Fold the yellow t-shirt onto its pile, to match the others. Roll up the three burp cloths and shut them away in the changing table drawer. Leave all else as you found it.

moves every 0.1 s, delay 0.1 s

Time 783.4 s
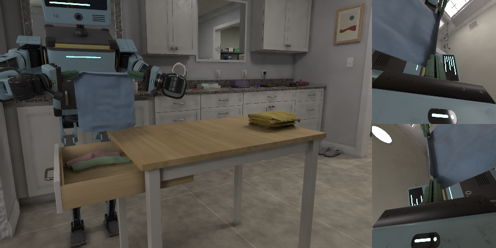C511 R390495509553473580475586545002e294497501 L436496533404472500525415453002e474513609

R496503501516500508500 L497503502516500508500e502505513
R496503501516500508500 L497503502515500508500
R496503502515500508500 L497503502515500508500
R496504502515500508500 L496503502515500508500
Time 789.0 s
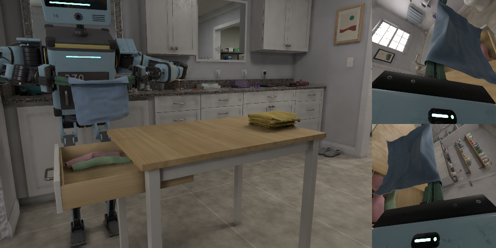C511 R382506517598521499519408465002e254474510 L429506541449523417481591537002e489488657

R511503497516501509500e521468488 L511503497516500508500
R511504497516500509500e523468490 L511504498516500509500
R512503497516500509500e524468492 L512503498516500509500e501498498
R512503497516500509500e525471493 L513503497516500508500e501498493
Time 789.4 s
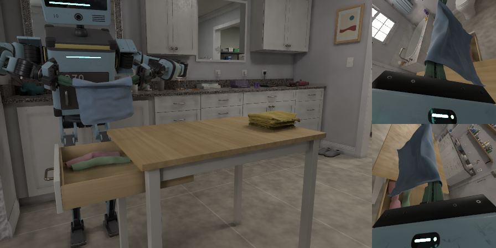C511 R387507515594533505530423444002e264460506 L434507540445535424470576557002e490487655

R512505497516500509500 L513505497516500508500
R513504497515500508500 L512503497516500508500
R513503498515500508500 L512503498516500508500
R512504498515500509500 L512504499515500508500
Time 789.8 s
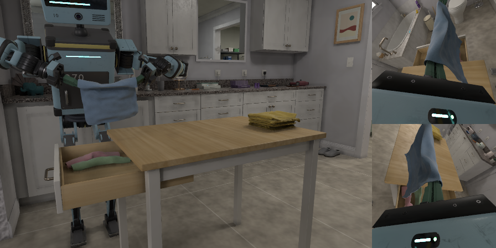C511 R393509514589543514539443428002e274452503 L439509539439545434461555574002e490487650

R511504498515500509500 L512503499515500508500
R511504499515500508500 L512503499515499507500
R511504500515500508500 L511503499515499507500
R511503500515501508500 L511503499515500508500
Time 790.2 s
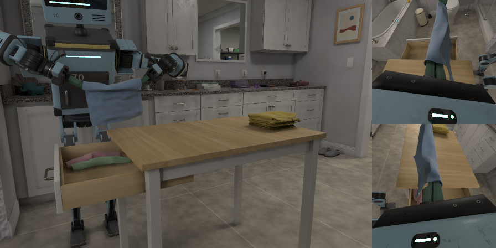C511 R398511514583550525546466418002e283449502 L444511539434551445455532583002e491488645

R511503500515501508500 L512504500515500508500
R511503500515500507500 L512504500515500508500
R511504500514500507500 L512504500515500507500
R512503500514500508500 L512503500515500507500
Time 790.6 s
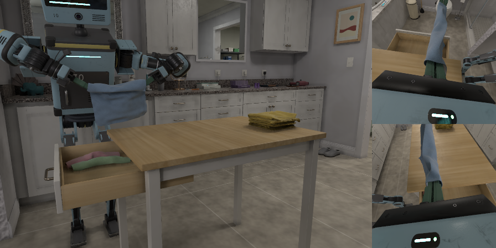C511 R402512514577553536547491412002e290452500 L450512539427554457453507588002e491489639

R512503501515500508500 L512503501514500507500
R512503501515500507500 L513504501514500507500
R512503501514500507500 L513504501515500508500e499498485
R513503501514500507500 L512504501514500507500
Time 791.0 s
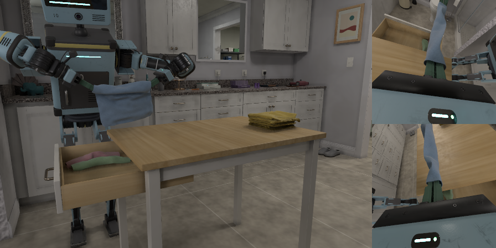C511 R408513515570552548547516413002e298457499 L455514539421553469454482587002e490489633

R513504502514500507500 L513503501514500507500
R513504502514500508500 L513504502514500507500
R513504502514500508500 L513503502514500507500
R512503501512500507500 L512503502513500506500
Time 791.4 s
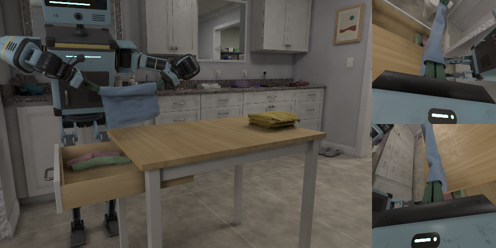C511 R414515515564549559544540419002e307465498 L461515540415549479457459581002e489489626

R507502501508500504500 L507502501508500504500
hold
R500500500
hold
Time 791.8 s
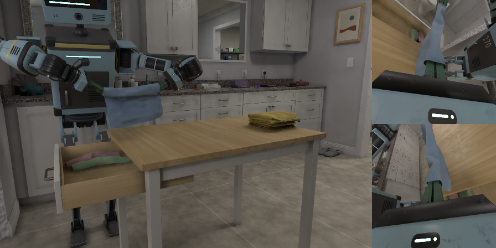C511 R416516516563547562542547422002e309467498 L462516540413547483459452577002e489489624

L501500500
hold
hold
hold
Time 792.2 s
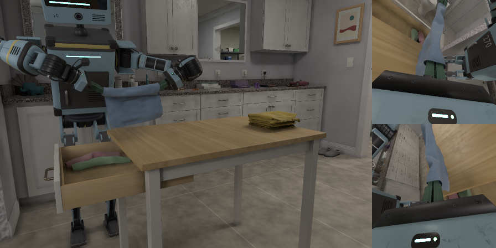C511 R416516516563547562542547422002e309467498 L463516540414547483458452577002e489489624

hold
hold
hold
hold
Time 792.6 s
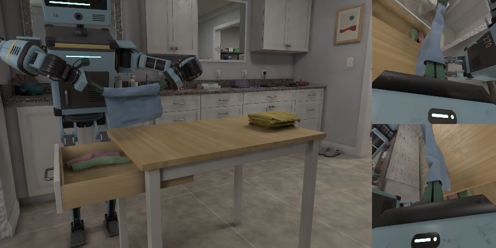C511 R416516516563547562542547422002e309467498 L463516540414547483458452577002e489489624

hold
hold
hold
hold
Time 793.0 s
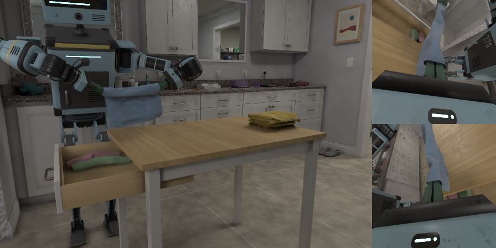C511 R416516516563547562542547422002e309467498 L463516540414547483458452577002e489489624

hold
hold
hold
hold
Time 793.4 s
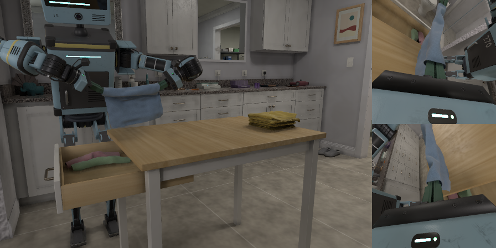C511 R416516516563547562542547422002e309467498 L463516540414547483458452577002e489489624

hold
hold
hold
hold
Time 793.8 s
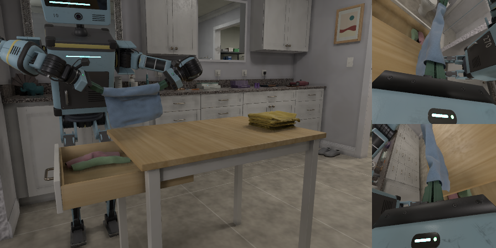C511 R416516516563547562542547422002e309467498 L463516540414547483458452577002e489489624

hold
hold
Le502494500
Le503490500
Le502489500
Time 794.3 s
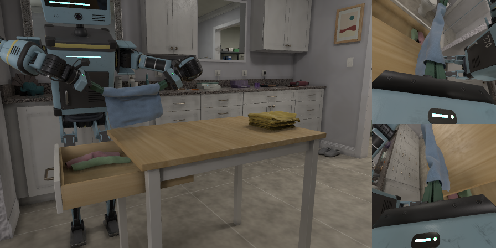C511 R416516516563547562542547422002e309468498 L463516540414547483458452577002e489487624

Le502488500
Le502488500
R502500499e500504500 L502500499
R508496497e505507501 L508496496
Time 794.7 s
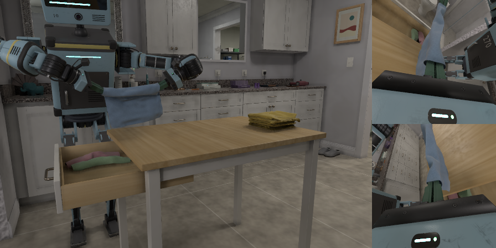C511 R416516516563547562542547422002e310468498 L463516540414547483458452577002e490483624

R512496495500500500500e510509501 L512496495
R514496494e511509502 L514496494
R513498494e512510502 L513498494
R513496494499500499500e512507502 L513497494
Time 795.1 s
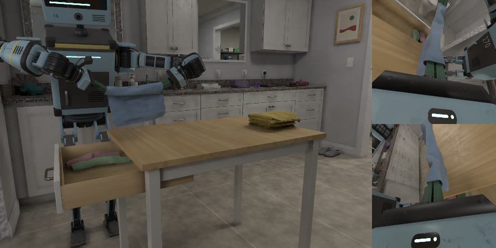C511 R422514513563547562543546422002e314472499 L469514537414547483458452578002e489482619

R512499494e512507503 L513500495
R513498495e513507503 L513499494499500500500
R513498494e513506504 L513499494
R511501495e513507504 L512501495500500499500
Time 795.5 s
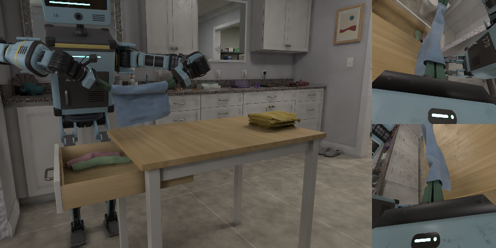C511 R427513511563547562543545422002e320475500 L474514535413547482459453578002e487482614

R512498494499500500500e513505504 L512499494
R512502494e514509505 L511502494
R512503494499500500500e515511506 L512503494499500500500
R513503493e516511507 L514503494
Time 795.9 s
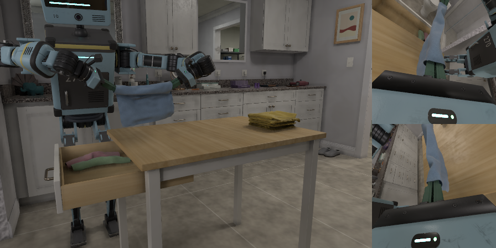C511 R432513509563548562543545422002e327479503 L479514533414548482458453578002e485482607

R513505494e517511508 L513507494
R513507494499500499500e517510509 L512507494500500499500
R511506495e515506509 L508507495500500500500
R506507497e510506506 L502510499501500501500e483499475
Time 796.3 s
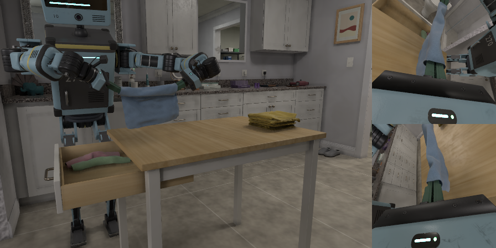C511 R438516506563548561544543421002e334483507 L485516530414548481458455578002e478482595

R504506498e507506504 L502508500500500500500e486500482
R503508500e504507503 L505504500e492500489
R501510503e501508502 L503506502499500499500e499502499
R499512505e497509501 L501511505e506501509
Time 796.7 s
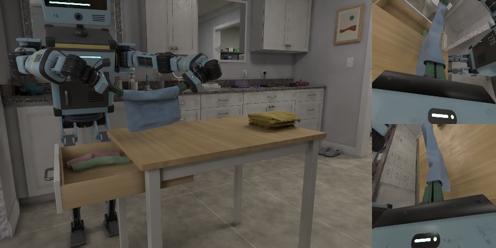C511 R439519506563548561543543421002e336486508 L486520530414548481458455578002e475483590

R498513507 L500515507e513501518
R497516508 L498518509e516503523
R496516509 L497515509e515504524
R495514509 L496513510e512505523
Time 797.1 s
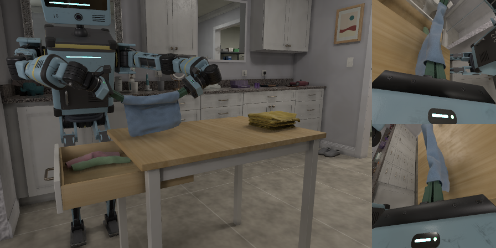C511 R438525509563548561543543421002e333490508 L485526533414548481458455579002e480483599

R494515510 L495514511e511507523
R494514511 L495513511e510506522
R493515512 L494514513e509508523
R493513512 L494513514e508509523
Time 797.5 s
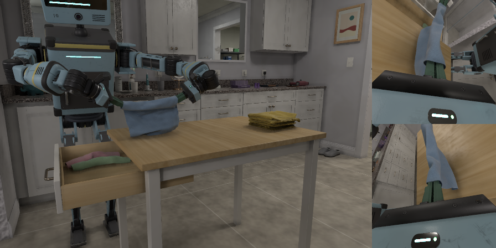C511 R436532514563548561543543421002e329494507 L483532538414548481458455579002e485487609

R493513513 L494513513e506510521
R492514513 L494514513e505509520
R492514513 L493513514
R493513513 L494513513
